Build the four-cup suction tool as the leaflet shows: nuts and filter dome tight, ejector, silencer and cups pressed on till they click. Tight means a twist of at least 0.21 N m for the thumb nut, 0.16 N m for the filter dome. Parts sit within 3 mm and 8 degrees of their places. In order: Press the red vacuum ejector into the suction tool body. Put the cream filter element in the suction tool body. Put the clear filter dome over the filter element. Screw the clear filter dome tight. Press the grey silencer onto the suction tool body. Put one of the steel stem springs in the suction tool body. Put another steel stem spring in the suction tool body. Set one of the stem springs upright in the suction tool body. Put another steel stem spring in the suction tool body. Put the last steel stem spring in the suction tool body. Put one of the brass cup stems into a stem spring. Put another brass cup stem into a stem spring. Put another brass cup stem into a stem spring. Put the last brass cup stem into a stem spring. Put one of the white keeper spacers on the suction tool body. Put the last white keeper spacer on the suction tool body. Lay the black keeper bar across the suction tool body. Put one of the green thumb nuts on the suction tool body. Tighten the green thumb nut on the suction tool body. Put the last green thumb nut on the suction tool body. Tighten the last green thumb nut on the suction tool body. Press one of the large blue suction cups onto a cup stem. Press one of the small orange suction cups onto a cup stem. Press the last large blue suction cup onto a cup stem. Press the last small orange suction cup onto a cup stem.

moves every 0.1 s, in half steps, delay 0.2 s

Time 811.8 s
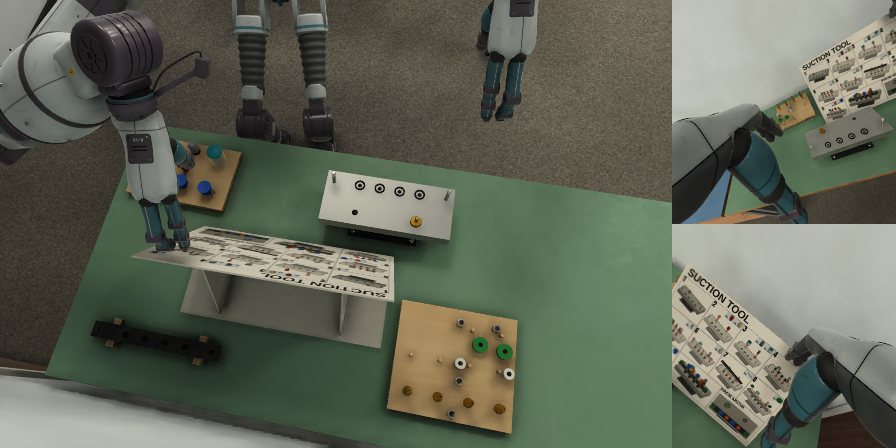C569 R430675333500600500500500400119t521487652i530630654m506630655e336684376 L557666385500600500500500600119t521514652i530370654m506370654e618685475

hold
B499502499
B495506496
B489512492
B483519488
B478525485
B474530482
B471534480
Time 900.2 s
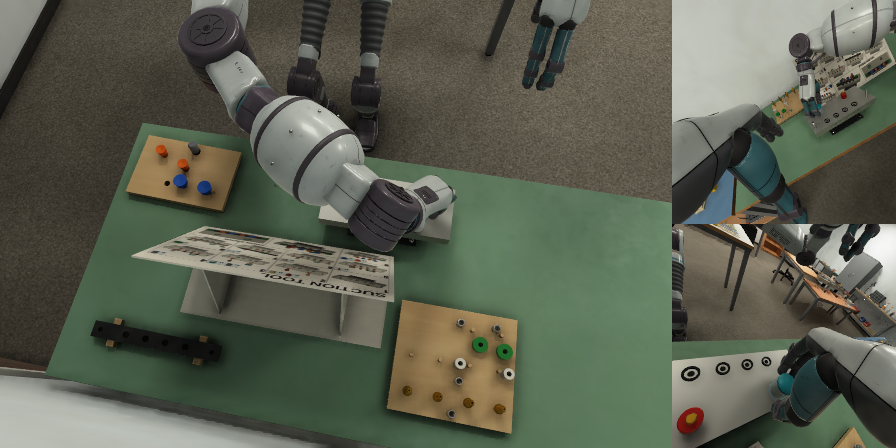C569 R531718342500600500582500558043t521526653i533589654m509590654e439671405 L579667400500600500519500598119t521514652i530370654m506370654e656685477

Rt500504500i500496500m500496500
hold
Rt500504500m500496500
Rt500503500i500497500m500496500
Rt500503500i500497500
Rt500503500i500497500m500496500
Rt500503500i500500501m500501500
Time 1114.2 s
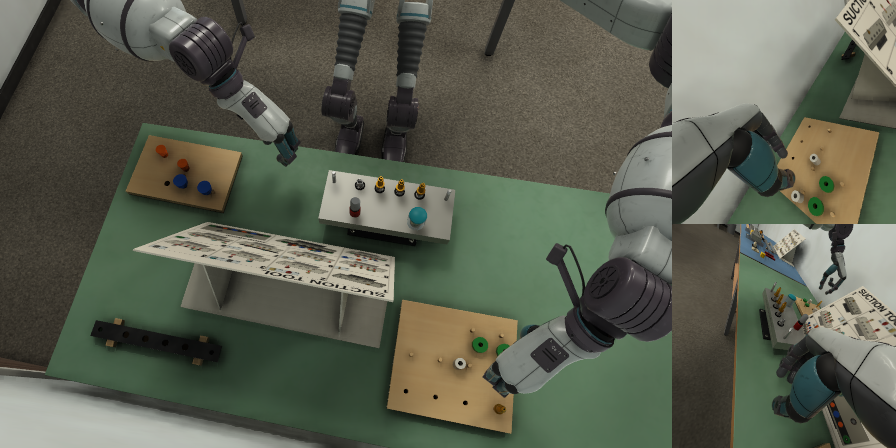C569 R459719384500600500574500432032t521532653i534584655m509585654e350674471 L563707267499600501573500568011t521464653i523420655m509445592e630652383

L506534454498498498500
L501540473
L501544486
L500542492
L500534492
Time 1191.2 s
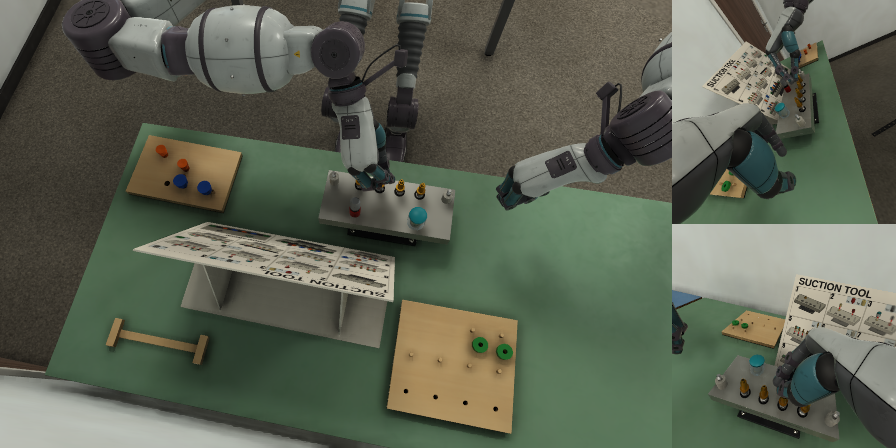C569 R515708361539592494479502402000t522556652i534565655m509563654e386671414 L579708348500600500597500525017t521468653i523416655m508445593e678660435

Rt501511495i498491497m500495497
Rt501512495m500494497
Rt501511496i498492497m500495498
Rt501512495i497491496m500494497
Rt501511496i497492497m499495497
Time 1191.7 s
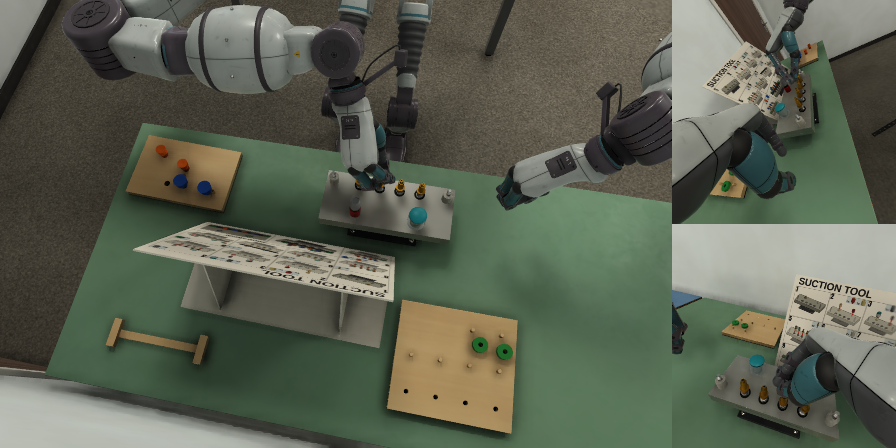C569 R515708361539592494479502402000t522556652i535565655m509563654e386671414 L579708348500600500597500525017t521468653i523416655m508445593e678660435

Rt500509497i498493498m499496498
Rt501511496i498492497m499495497
Rt501510496
Rt500508497i498494497m500497498
Rt501510496i497493497m500496498
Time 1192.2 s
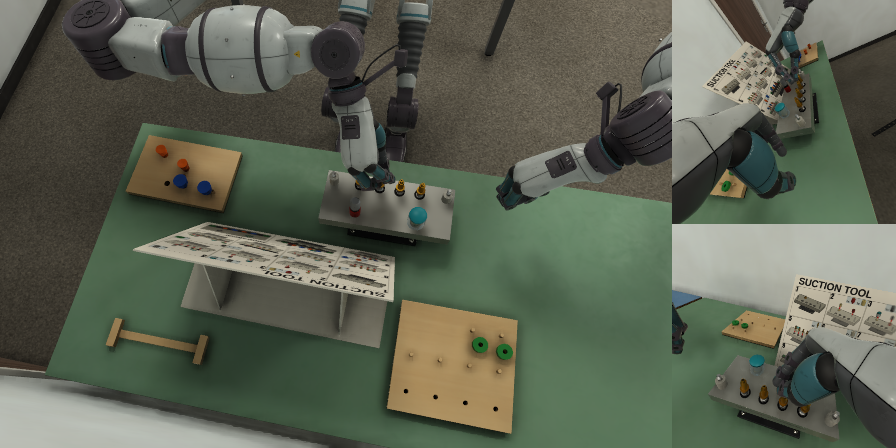C569 R515708361539592494479502402000t522556652i535565655m508563653e386671414 L579708348500600500597500525017t521468653i523416655m508445593e678660435

Rt501513495i497491497m500494497
Rt501515494i497490496m500493496
Rt501513495i497490496m499494497
Rt500510496i498492497m499495498
Rt501511496
Rt501513495i497491496m500494497
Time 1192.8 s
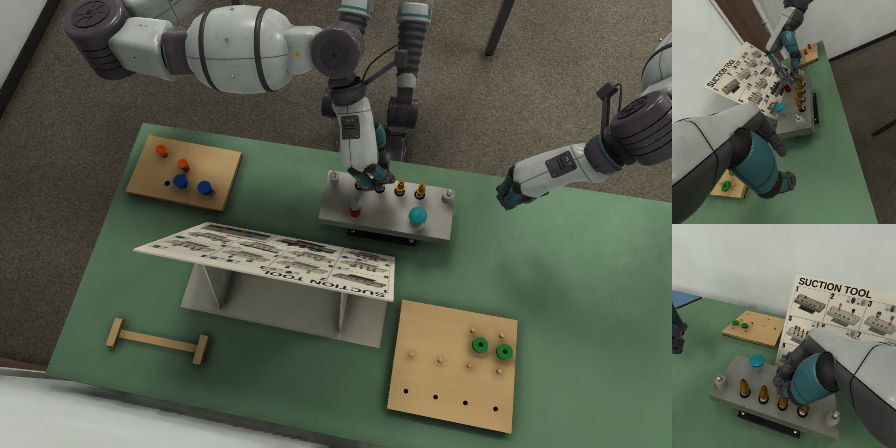C569 R515708361539592494479502402000t522556652i534565655m509563653e386671414 L579708348500600500597500525017t521468653i523416655m508445593e678660435

Rt501510496i497492497m500495497
hold
Rt501511496
Rt501512495i498491496
hold
Rm499494497
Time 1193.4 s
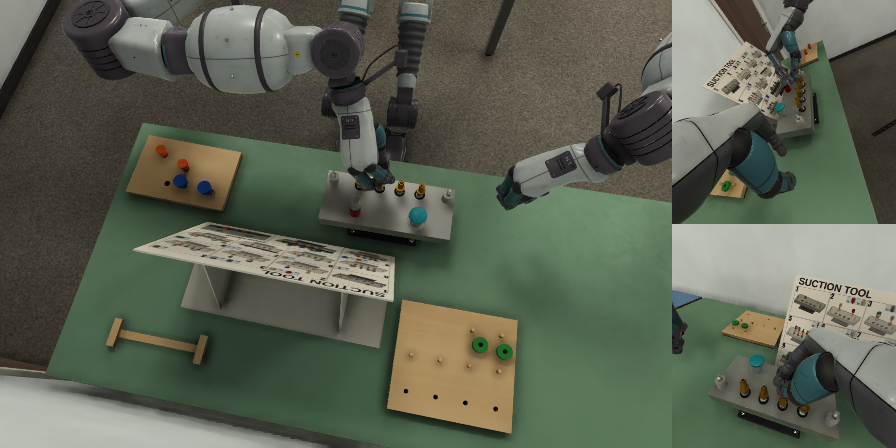C569 R515708361539592494479502402000t522556652i534565655m509563653e386671414 L579708348500600500597500525017t521468653i523416655m508445593e678660435

Rt501517493i497489496m499492496
Rt502519492i496488495m499491495
hold
Rt501515494i497490496m499493496
Ri497489496
Rt501516493
hold
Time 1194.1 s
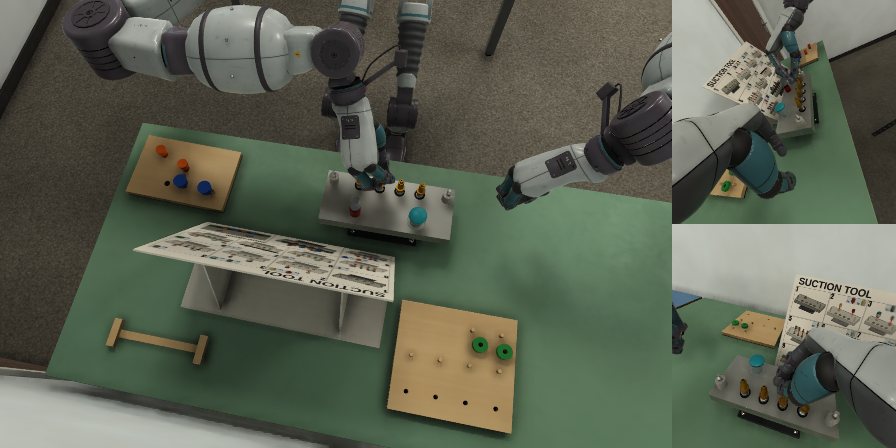C569 R515708361539592494479502402000t522557652i534565655m508562653e386671414 L579708348500600500597500525017t521468653i523416655m508445593e678660435

Rt501515494
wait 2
Rt501514495i497490496m500494497
Rt501513495
Rt501512495i498491496m500495497
Rt501509496i498492497m500496498
Rt501510496m500495498
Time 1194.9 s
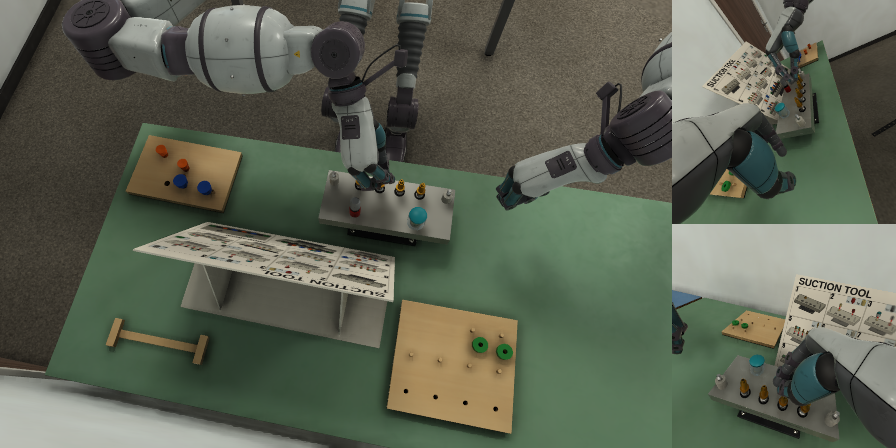C569 R515708361539592494479502402000t522557652i534565655m508563653e386671414 L579708348500600500597500525017t521468653i523416655m508445593e678660435

Rt501513495i497490496m500494497
Rt501514494m500493496
Rt501512495i497491496m500494497
Rt501511496
Rt501513495i497491496m499494497
Rt501514494i497490496
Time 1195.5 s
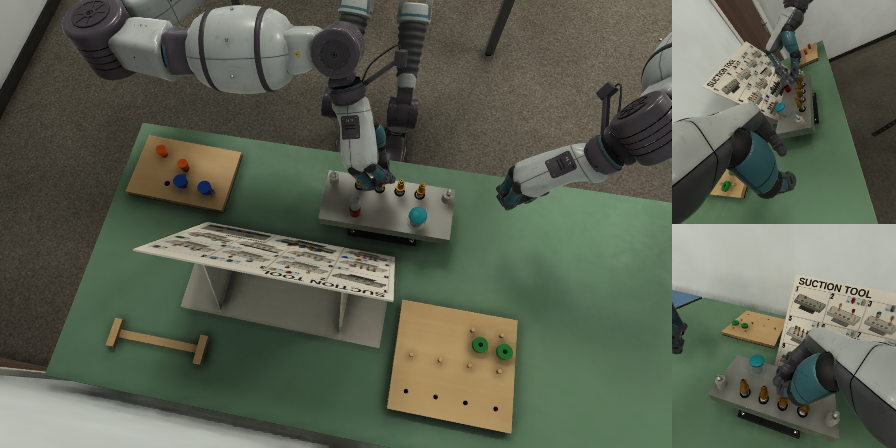C569 R515708361539592494479502402000t523556652i534565655m509562654e386671414 L579708348500600500597500525017t521468653i523416655m508445593e678660435

Rt501514495
Rt501515494i497489496m499493496
hold
Rt500511495i498491496m499495497
Rt500510496i498491497
Rt500511496
Rt502518492i496488495m499492495
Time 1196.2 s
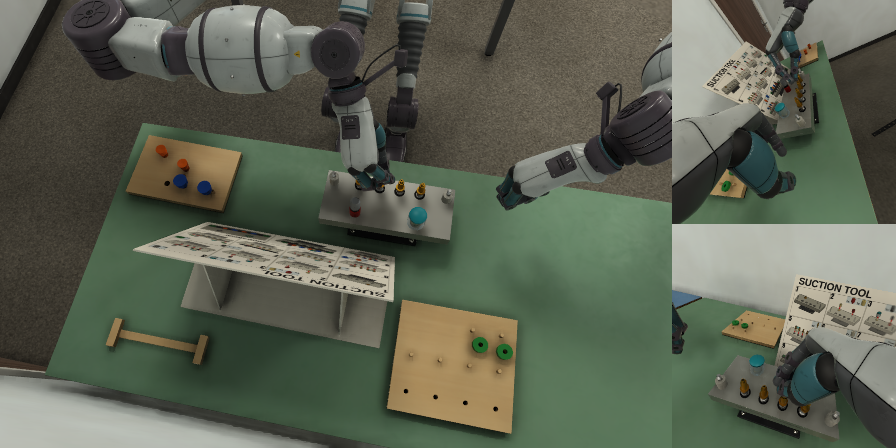C569 R515708361539592494479502402000t522557652i534565655m509562653e386671414 L579708348500600500597500525017t521468653i523416655m508445593e678660435

Rt501514495i497490496m500494497
Rt501512495i497491496
Rt501514494i497489496m500493497
Rt500510496i498491497m499495498
hold
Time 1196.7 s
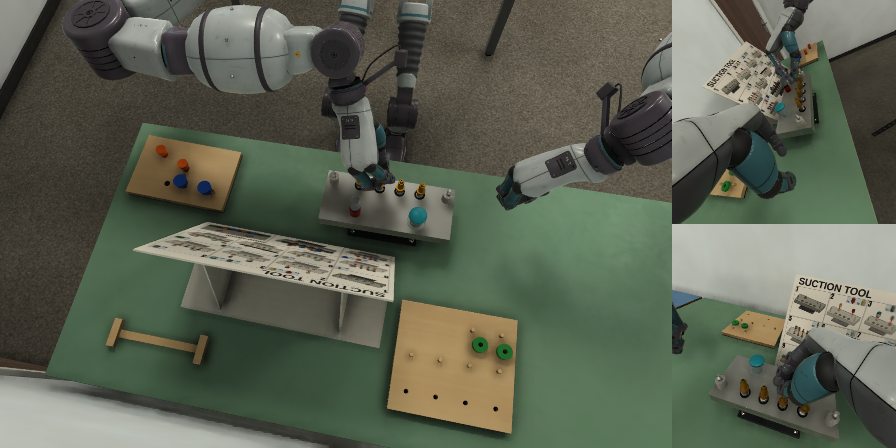C569 R515708361539592494479502402000t523557652i534565655m509562653e386671414 L579708348500600500597500525017t521468653i523416655m508445593e678660435

Rt500509497i498492497m499496498
Rt500508497i497493497m500496498
Rt500508497m500497498
hold
Rt500510496i498492497m500496498
Rt501511495i498491496m500495497
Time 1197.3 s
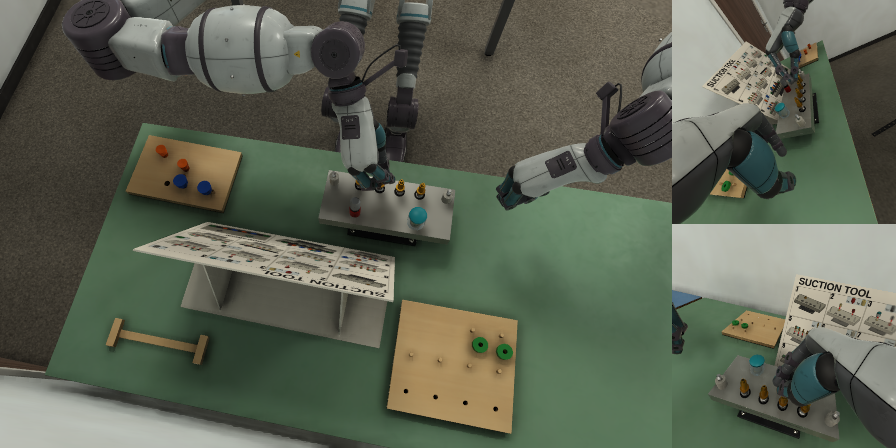C569 R515708361539592494479502402000t522556652i534566655m508562654e386671414 L579708348500600500597500525017t521468653i523416655m508445593e678660435

hold
Rt501512495i497491496m500494497
Rt502521491i496486495m499490495
Rt502523490i496486494m499489494
Rt501519492i496487495m499491495
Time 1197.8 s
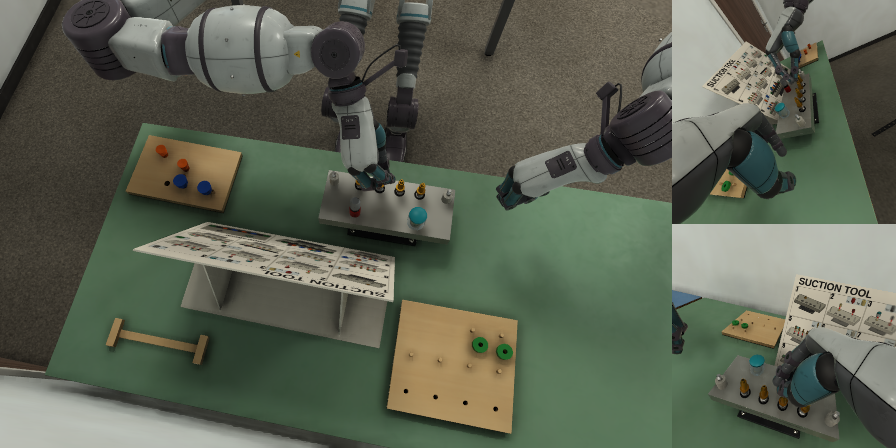C569 R515708361539592494479502402000t523557651i535565655m509562653e386671414 L579708348500600500597500525017t521468653i523416655m508445593e678660435

Rt500510496i497492497m499496498
Rt499508497i497493497m498497498
Rt500509497i497492497m499496498
Rt500512495i497491496m499495497
Rt501513495i497490496m500494497
